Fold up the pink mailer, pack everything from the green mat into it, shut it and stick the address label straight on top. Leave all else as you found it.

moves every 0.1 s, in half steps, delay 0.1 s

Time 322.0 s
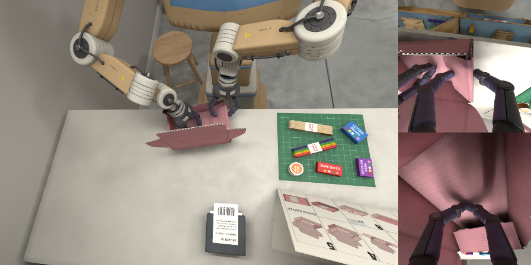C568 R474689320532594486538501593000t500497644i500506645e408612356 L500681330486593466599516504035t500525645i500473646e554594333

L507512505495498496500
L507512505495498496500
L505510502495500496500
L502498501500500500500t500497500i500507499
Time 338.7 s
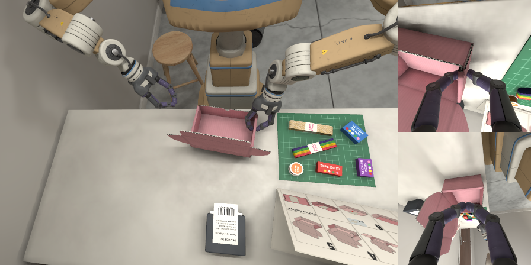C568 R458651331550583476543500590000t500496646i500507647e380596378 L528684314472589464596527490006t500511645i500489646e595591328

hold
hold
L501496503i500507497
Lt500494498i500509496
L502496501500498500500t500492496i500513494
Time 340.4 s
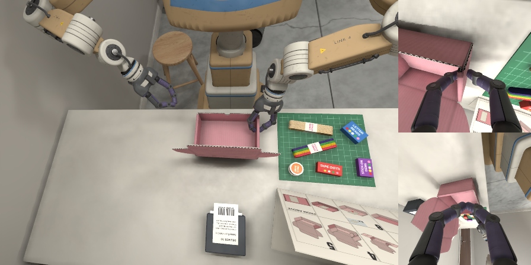C568 R458651331550583476543500590000t500496646i500507647e380596378 L530683313476589461596527502005t500511645i500489646e593590328

hold
Lt500493498i500511496
Lt500498499i500504499
Lt500501500i500499500
Lt500503500i500497500
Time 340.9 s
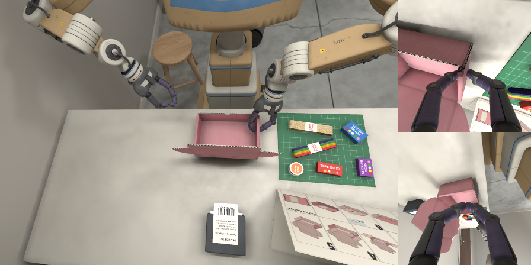C568 R458652331550583476543500590000t500496646i500507647e380596378 L530683313476589461596527502007t500511646i500488647e593590328

Lt500505500i500495500
Lt500518500i500483500
Lt500521500i500479500
Lt500516500
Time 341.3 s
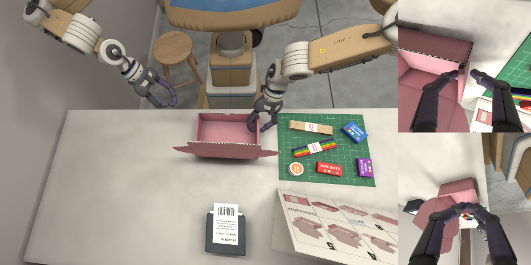C568 R458652331550583476543500590000t500496646i500507647e380596378 L530683313476589461596527502030t500524646i500478647e593590328

hold
Li500497500
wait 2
L503494503
L504478506
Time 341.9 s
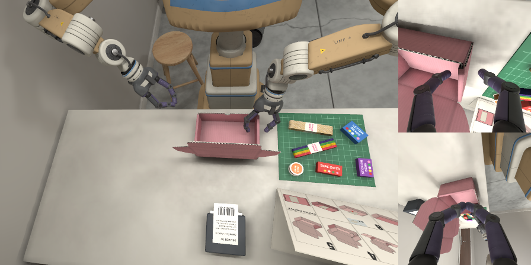C568 R458652331550583476543500590000t500496646i500507647e380596378 L530683313476589461596527502053t500535646i500465647e593590328

L505458509
L509448510
L513448510502496501500
L520456509509488504500
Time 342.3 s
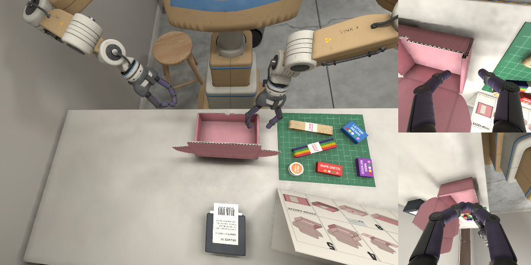C568 R458652331550583476543500590000t500496646i500507647e380596378 L531675315476589461596527502053t500535646i500465647e594586328

L525468507515478505500
L531480505519474506500e524476504
Re502498496 L529488504519472506500
L529492504519472506500
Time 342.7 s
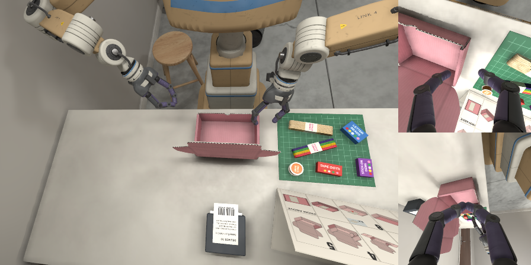C568 R458652331550583476543500590000t500496646i500507647e380596377 L536670316478592467594530519053t500535646i500465647e598580328

L528490501519472506500
L533498505519474506500
L531494503519474506500
L531494503519474506500
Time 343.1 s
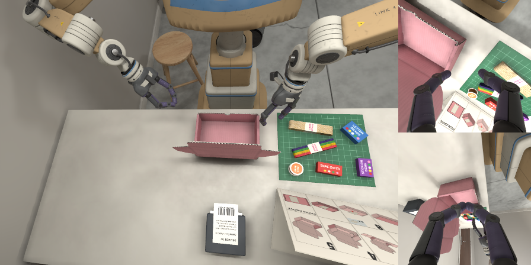C568 R458652331550583476543500590000t500496646i500507647e380596378 L542669316480595475586529541053t500535646i500465647e604578330

L532492501519474506500
L534494502519474506500
L537498501519472506500
L539504500518472508500
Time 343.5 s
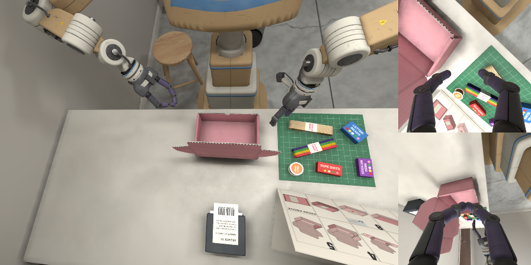C568 R458651331550583476543500590000t500496646i500507647e380596378 L549668316479597484575526560053t500535646i500465647e612578332

L545508498518472508500
L549512497519472506500
L551512498519474506500
L548510499519474506500
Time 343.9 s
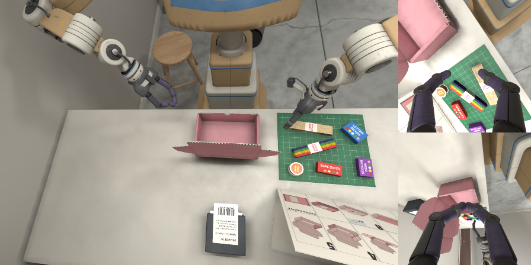C568 R458651331550583476543500590000t500496646i500507647e380596378 L558670315477597493560520577053t500535646i500465647e620579337

L548510499519472506500
L548512499519472506500
L548514499519474506500
L547512497519474506500
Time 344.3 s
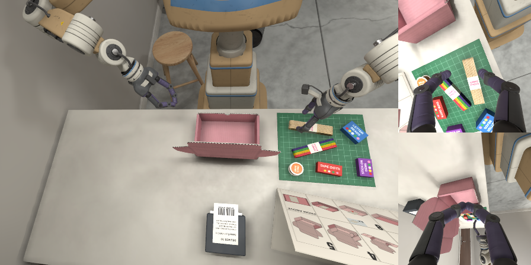C568 R458651331550583476543500590000t500496646i500507647e380596378 L567673315473596502543511589053t500535646i500465647e627582342

L543510497517474505500
L538508499515478506500
L532508501511484505500e508498508
L519504502505492502500
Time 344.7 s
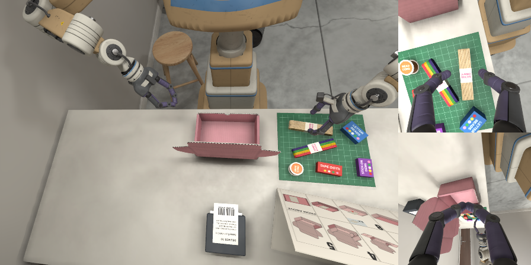C568 R458651331550583476543500590000t500496646i500507647e380596378 L576676314467594508527502596053t500535646i500465647e631584345

L508500501
hold
hold
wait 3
L497498501
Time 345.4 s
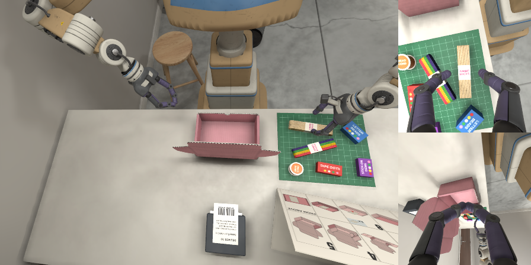C568 R458651331550583476543500590000t500496646i500507647e380595378 L578676314467594509525500597053t500535646i500465647e632583346

hold
hold
hold
L501510503
L504524502
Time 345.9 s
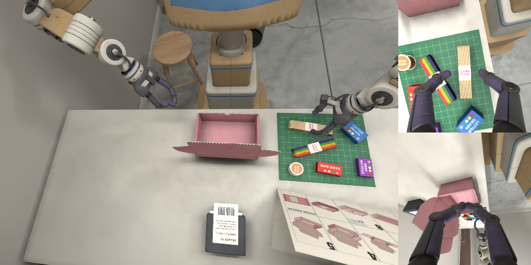C568 R458651331550583476543500590000t500496646i500507647e380595378 L577677314467594508526500597053t500535646i500465647e631583346

L504540500500498500500
L502550501
L502546501
L502534501
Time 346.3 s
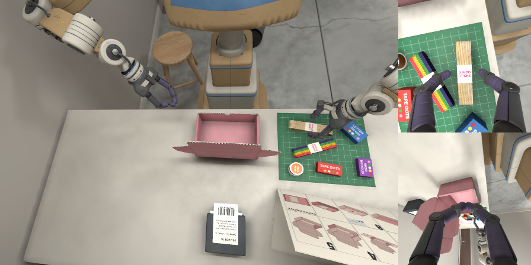C568 R458651331550583476543500590000t500496646i500507647e380595378 L578686314467594509525500597053t500535646i500465647e630587345

L500516500
hold
hold
L501496503
Lt500495500i500505500
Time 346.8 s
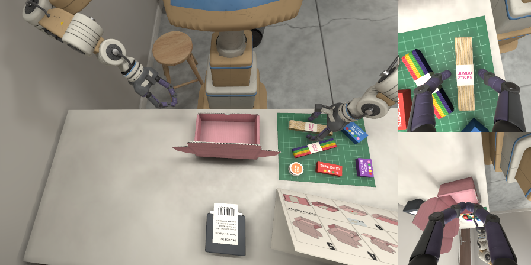C568 R458651331550583476543500590000t500496646i500507647e380595378 L578689314467594508525500597053t500535646i500465647e628590344

hold
Lt500495500i500505500
Lt500495500i500505500
Lt500495500i500505500
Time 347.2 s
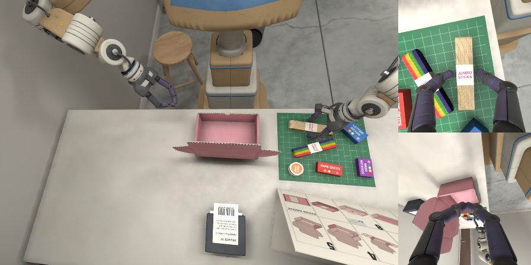C568 R458651331550583476543500590000t500496646i500507647e380595378 L578689314467594508525500597043t500530646i500470647e629590344

Lt500495500i500506500
Lt500495500i500506500
Lt500496500i500506500
Lt500495500i500506500
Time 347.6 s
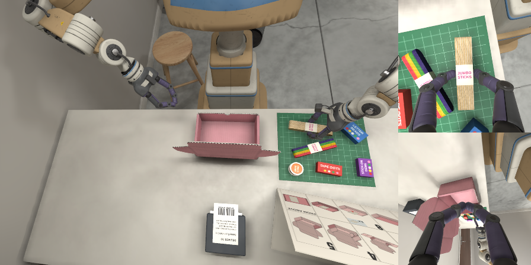C568 R458651331550583476543500590000t500496646i500507647e380595378 L578689314467594508525500597031t500524646i500476647e629590344

Lt500497499i500505498
Lt500492497i500513495
Lt500486495i500521492
Lt500485494i500522491
Lt500484494i500523491
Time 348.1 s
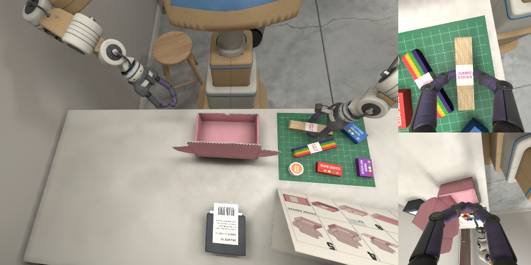C568 R458651331550583476543500590000t500496646i500507647e380595378 L578689314467594508525500597027t500522646i500478646e629590344

hold
Lt500485495
hold
L499494502
L496476500
L490456498
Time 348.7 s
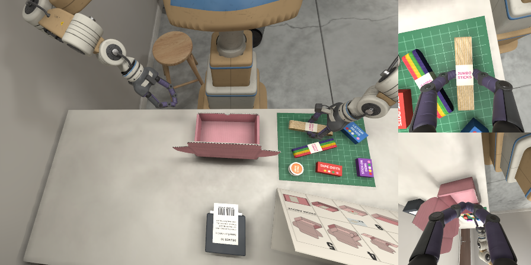C568 R458651331550583476543500590000t500496646i500507647e380595378 L578689314467594508525500597027t500522646i500479646e629590344

L475442498500498500500
L461440498501496498500
L443440497500494500500
L427444492500492500500
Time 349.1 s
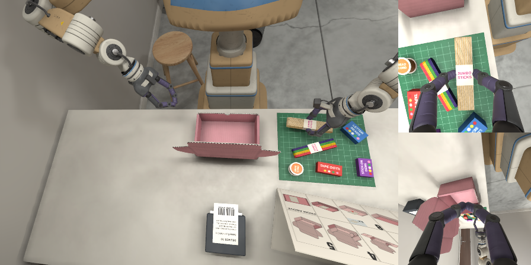C568 R458651331550583476543500590000t500496646i500507647e380595378 L572678313467594507523500597027t500522646i500479646e629586344

L418456493500492500500e456482466
L415464494500494500500
L414474493502494501500
L408480490502494501500
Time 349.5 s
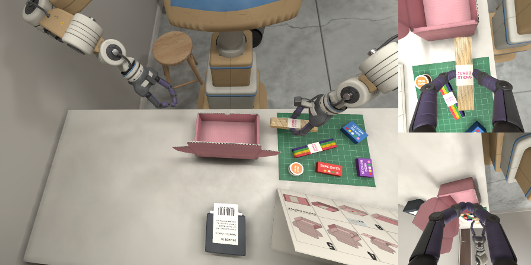C568 R458652331550583476543500590000t500496646i500507647e380595378 L555669311467594506518500598027t500522646i500479646e622582338

L410490491500494500500
L408494490497494501500
L408496490499494502500e421502472
L406494490499494502500
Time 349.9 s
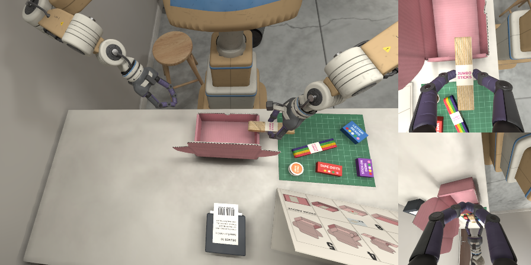C568 R458651331550583476543500590000t500496646i500507647e380595378 L536668308466594505513500599027t500522646i500479646e607583331

L407496492500494500500
L406498496498494499500
L410498500
L416498503497496501500
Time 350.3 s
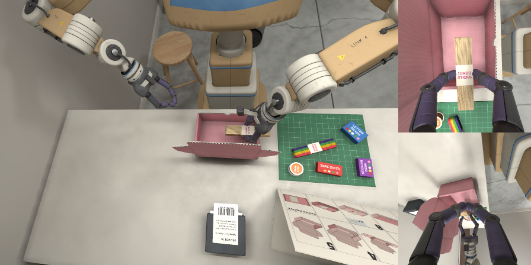C568 R458652331550583476543500590000t500496646i500507647e380595378 L517668306467594504510499600027t500522646i500479646e590584327

L430500505
L442500503499498502500
L466498503
hold
